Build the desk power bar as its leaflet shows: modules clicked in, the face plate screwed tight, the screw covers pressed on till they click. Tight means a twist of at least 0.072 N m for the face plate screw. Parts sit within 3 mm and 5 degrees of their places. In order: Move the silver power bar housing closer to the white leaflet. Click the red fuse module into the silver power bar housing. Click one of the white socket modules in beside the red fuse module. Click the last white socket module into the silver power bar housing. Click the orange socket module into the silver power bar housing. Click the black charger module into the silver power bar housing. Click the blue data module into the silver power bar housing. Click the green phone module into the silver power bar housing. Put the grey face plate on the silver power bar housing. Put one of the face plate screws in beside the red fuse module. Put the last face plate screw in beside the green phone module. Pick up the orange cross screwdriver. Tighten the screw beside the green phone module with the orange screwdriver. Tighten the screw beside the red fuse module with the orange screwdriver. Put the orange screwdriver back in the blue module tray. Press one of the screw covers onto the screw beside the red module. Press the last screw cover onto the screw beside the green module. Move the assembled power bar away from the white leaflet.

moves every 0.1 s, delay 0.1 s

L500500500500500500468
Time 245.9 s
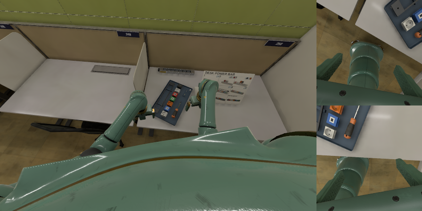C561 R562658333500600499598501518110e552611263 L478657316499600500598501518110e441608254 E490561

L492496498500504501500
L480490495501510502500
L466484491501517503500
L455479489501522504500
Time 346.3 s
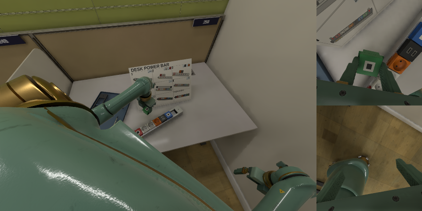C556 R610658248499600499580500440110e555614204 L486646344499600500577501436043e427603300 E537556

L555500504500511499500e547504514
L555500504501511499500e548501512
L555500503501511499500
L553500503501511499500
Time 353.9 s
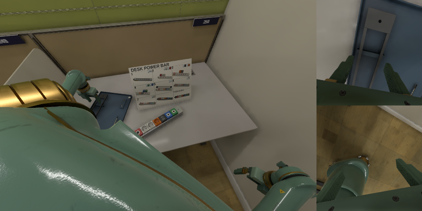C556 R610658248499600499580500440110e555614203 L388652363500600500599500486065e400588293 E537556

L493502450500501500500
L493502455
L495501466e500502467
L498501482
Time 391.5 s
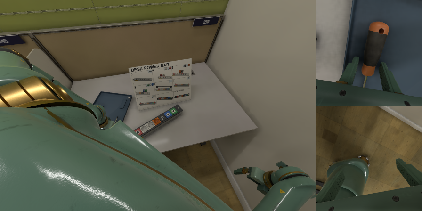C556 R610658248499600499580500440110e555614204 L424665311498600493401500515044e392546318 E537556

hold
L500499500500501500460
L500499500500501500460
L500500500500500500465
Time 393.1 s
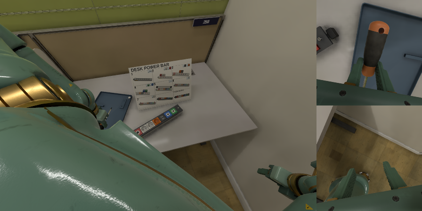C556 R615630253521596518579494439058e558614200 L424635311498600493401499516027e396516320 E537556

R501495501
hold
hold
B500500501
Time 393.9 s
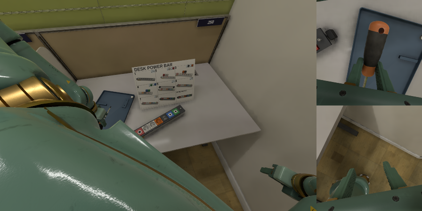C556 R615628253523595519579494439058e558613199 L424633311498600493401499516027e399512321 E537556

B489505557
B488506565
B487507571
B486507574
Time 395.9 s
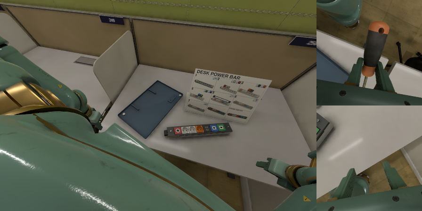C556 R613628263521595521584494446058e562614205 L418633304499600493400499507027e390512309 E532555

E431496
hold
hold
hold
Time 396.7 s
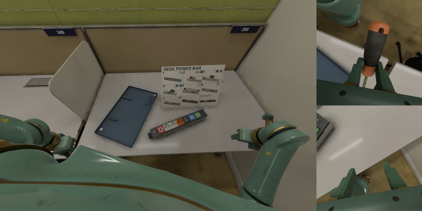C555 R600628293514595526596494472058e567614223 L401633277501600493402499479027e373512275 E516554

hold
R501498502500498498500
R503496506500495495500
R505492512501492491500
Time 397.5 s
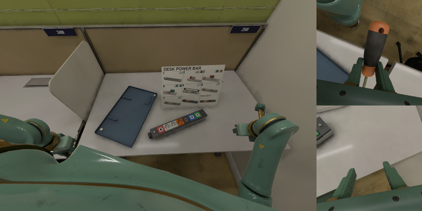C555 R604622303532589532595469493058e570613226 L401633277501600493402499479027e373512275 E516554

R504463540502475467500e514496513
R498455545502473463500e516495515
R490448548503471458500e518493516
R480441550503469453500e519491515
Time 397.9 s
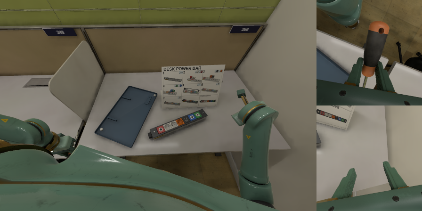C555 R604605321556565552564427523058e577611233 L401633277501600493402499479027e373512275 E516554

R466437549503469450500e520489516
R450436546504468446500e522488516
R433439539506467442500e525487514
R418446529507467438500e527484514
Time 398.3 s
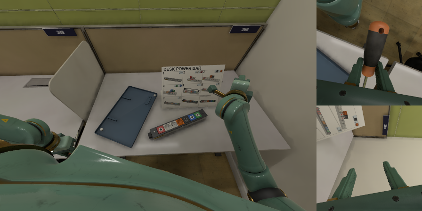C555 R587579342556516581481407531058e585606241 L401633277501600492402499479027e373512275 E516554

R409450517509468434500
R407451504514472431500
R410451491520476429500
R416457480525480429500e531468520
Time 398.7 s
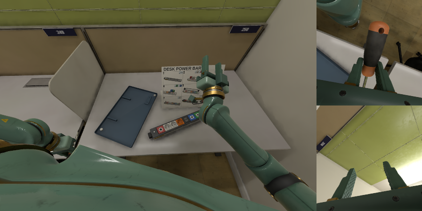C555 R549556348505467594405469494058e595599248 L401633277501600493402499479027e373512275 E516554

R423470470530484429500e529465518
R430487463533486431500e528463516
R440506460535487433500e527462514
R453523461536487436500e525462511
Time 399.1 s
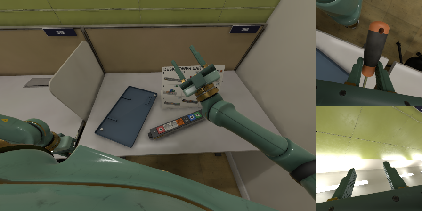C555 R517546335442457569430570485058e607585257 L401633277501600493402499479027e373512275 E516554

R468536463537487439500e522462508
R483544467536486442500e520463505
R498549473534486446500e517466502
R511551478531485450500e515468500
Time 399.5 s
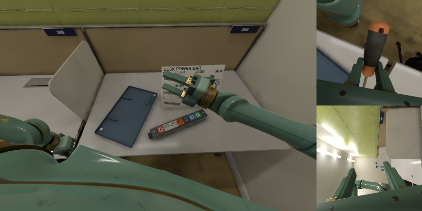C555 R506563320409497541510595529058e617568260 L401633277501600493402499479027e373512275 E516554

R521548483528484454500e514469499
R529544488525484457500e512471498
R534538492522485462500e510474496
R537533495518486466500e509476496
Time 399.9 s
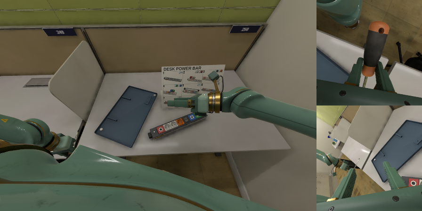C555 R515583314414542529550553569058e623556259 L401633277501600493402499479027e373512275 E516554

R537527497515488470500e507479496
R534521498512489474500
R529515499509491479500
R523510499506493484500
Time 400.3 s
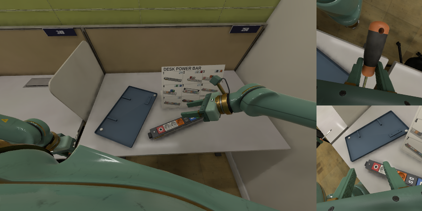C555 R531594313432568528550514586058e627548257 L401633277501600493402499479027e373512275 E516554

R517506499504495489500
R510504499502497493500
hold
hold
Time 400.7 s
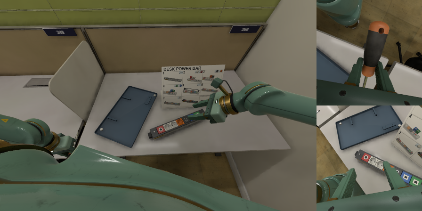C555 R537597313441576528545503589058e628545255 L401633277501600493402499479027e373512275 E516554

hold
hold
R500499500 L514499506500495497500
L529498514501490493500
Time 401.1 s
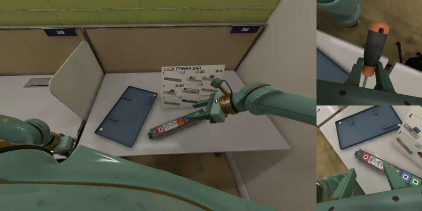C555 R537597313441576528545503589058e628545256 L402633278502600493403500478027e373512275 E516554

L541497520501486489500
L550497524501483486500
L554497524501483486500
R500499499 L554496523500484487500
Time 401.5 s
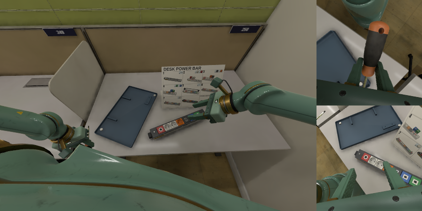C555 R537597313441576528545503589058e628545256 L421632287520598496411516457027e372518276 E516554

L555495521499484487500
L555494520498485487500
L555493519498486487500
L555493518497486487500
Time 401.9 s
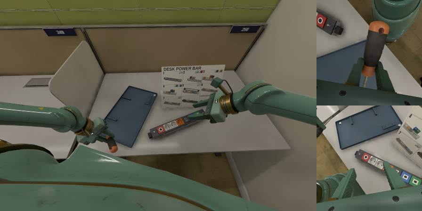C555 R537597313441576528545503589058e628544256 L445631296538592500428530437027e369534275 E516554

L556492517496487488500
L556491517496487488500
L555490517496488488500e520553507
L554490517496488488500e526549510
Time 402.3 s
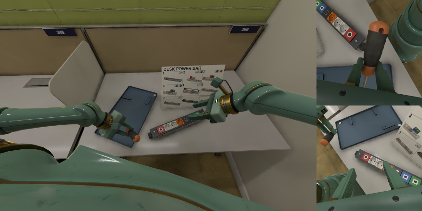C555 R537597313441576528545503589058e628544256 L469627304554584504448537423027e373559276 E516554

L555490516495489488500
L555490516495489488500
L554490516495489488500
L553490516494490488500
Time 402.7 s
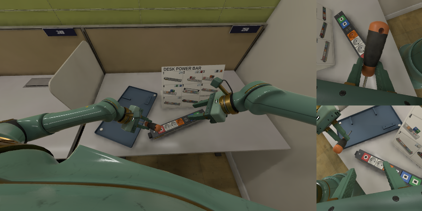C555 R537597313441576528545503589058e628544256 L493623311567574508469538413027e386580280 E516554

L554490516493490488500
L552490516493491488500
L543492513494492489500
L533494509496494492500e529518498
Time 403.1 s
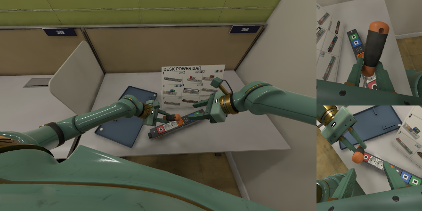C555 R537597313441576528545503589058e627544256 L516619318578562511487532406027e404594285 E516554

L517497505498496495500
hold
L499500500
hold
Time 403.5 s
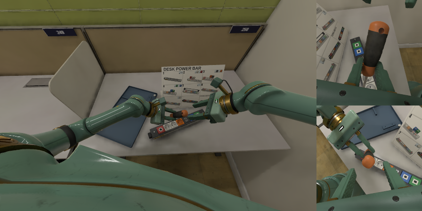C555 R537597313441576528545503589058e628545256 L522618320581557513494530405027e413599284 E516554

R499502500
R493510502
R486519504500499500500
R481523507
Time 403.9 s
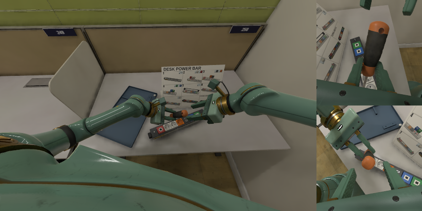C555 R535600313441576527545503589058e627546257 L522618320581557513494530405027e412599285 E516554

R480525509
R481524508
R483521507
R490512504
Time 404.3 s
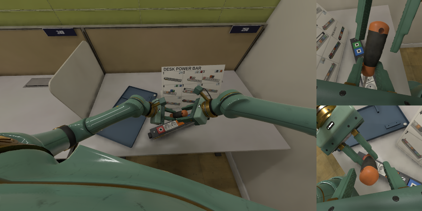C555 R526611317441576527544503590058e620553264 L522618320581557513494530405027e412599284 E516554

hold
hold
R501499500500500500460
R500500500500500500460
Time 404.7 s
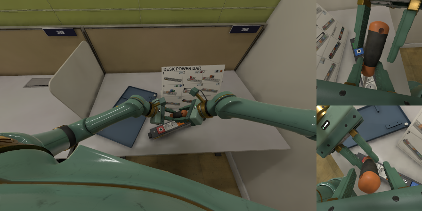C555 R525613317441576527545503589058e618555266 L522618320581557513494530405027e412599284 E516554

R500500500500500500460
R500499499500500500490
R500499500500500500490 L500499499
R500500500500500500490
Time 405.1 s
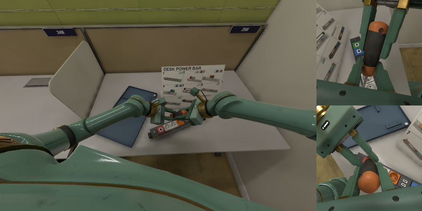C555 R525613317441576527545503589033e618555266 L522618320581557513494530405027e412599284 E516554

hold
hold
hold
hold
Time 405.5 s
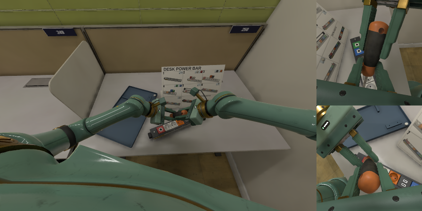C555 R525613317441576527545503589033e618555266 L522618320581557513494530405027e412599284 E516554

L500499499500501500528
hold
hold
hold
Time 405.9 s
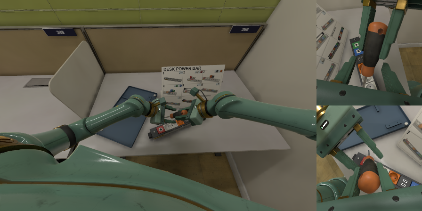C555 R525613317441576527545503589033e618555266 L522618320581557512493530405055e412599285 E516554

hold
hold
L494496499
L484489498
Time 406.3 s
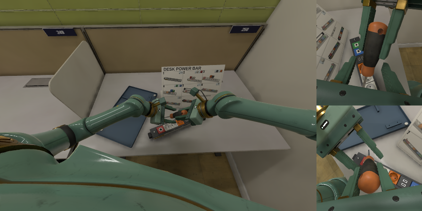C555 R525613317441576527545503589033e618555266 L522618320581557512493530405055e412599285 E516554

L473482496
L464476495
R503499501502496498500 L458479499
R510499505506490493500 L454487505500500500500
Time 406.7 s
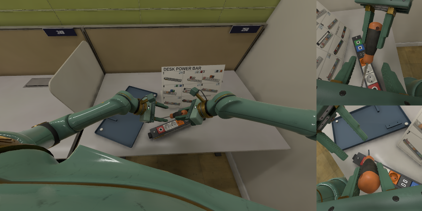C555 R525613317441576526544503590033e618555266 L509610319581557513493530405055e401592284 E516554

R517499510509483489500 L452494510e458462489
R524498514511478485500 L451498513e462460487
R528498517513474483500 L450500515e466457488
R528498517512472483500 L450500515
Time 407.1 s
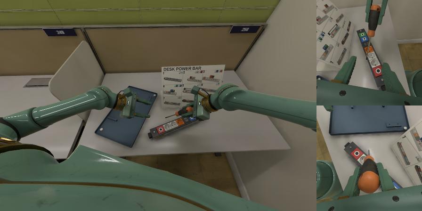C555 R533612322449583523516483597033e618551267 L488607323581558512493530405055e383576280 E516554

R528498516511471483500 L450500514
R528498516510470483500 L450500514
R529498517509470484500 L456500513
R529498517508469485500 L466500510
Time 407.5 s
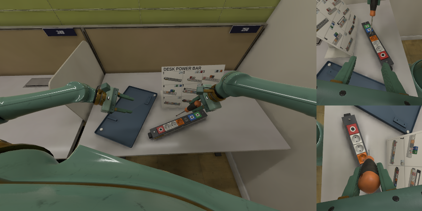C555 R546612330462591516467470590033e617546270 L466607329581558513493530405055e372556275 E516554

R528498516507469486500 L479500506500500500500
R528497516506469486500e493493508 L490500502
R528497516505468486500e491493510
R528497516504468487500
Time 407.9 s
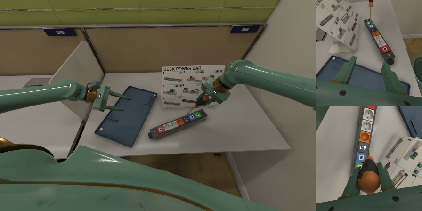C555 R558611337475596511425474561033e614544273 L459607331581557512493530405055e370547274 E516554

R529497517503467487500
R528498516501467488500
R528498516500467489500
R527498516499467489500
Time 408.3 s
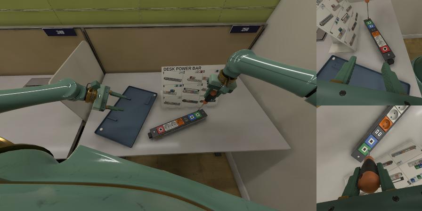C555 R570610344489599504402489516033e609543278 L459607331581557512493530405055e370547274 E516554

R522503513498473491500
R514511508499484494500
R508513504500492497500
hold
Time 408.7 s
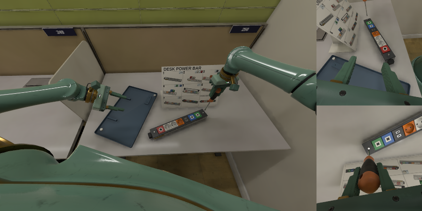C555 R579613349499600500402499482033e603546282 L459607331581557512493530405055e370547274 E516554

hold
hold
hold
hold
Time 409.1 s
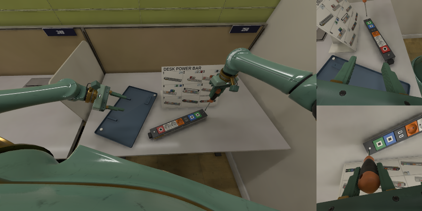C555 R579614350500600500402500481033e603547282 L459607331581557512493530405055e370547274 E516554

hold
R499499499
hold
hold
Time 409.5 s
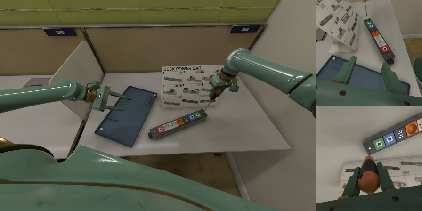C555 R579614349500600500402500481033e603547282 L459607331581557512493530405055e370547274 E516554

hold
R500501500
R499503500
R498504499
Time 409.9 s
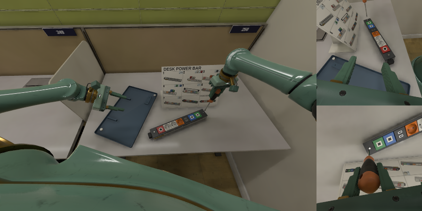C555 R579614350500600500402500481033e603547282 L459607331581557512493530405055e370547274 E516554

R498505499
R499505500
R499504500
R499503500
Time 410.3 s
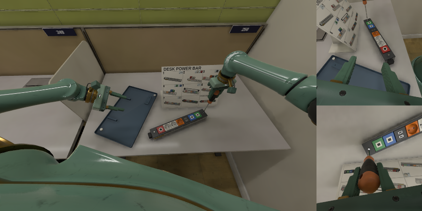C555 R578617349500600500402500481033e602548282 L459607331581557512493530405055e370547274 E516554

R499503499
R500503498
R500503498
R500503499
